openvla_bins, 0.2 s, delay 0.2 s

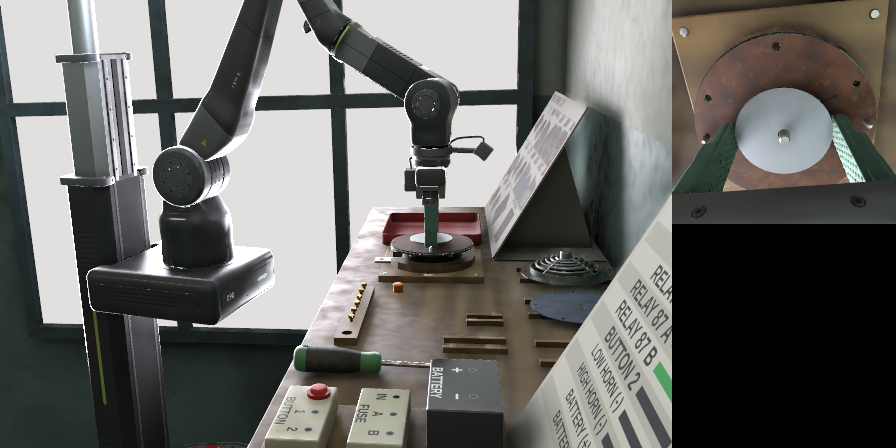R 163 18 1278, 3 97 23, -16 23 -96, 71. Base. Camera 378, -4 -97 -23

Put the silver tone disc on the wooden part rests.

128 125 127 128 128 128 151 128 128 128
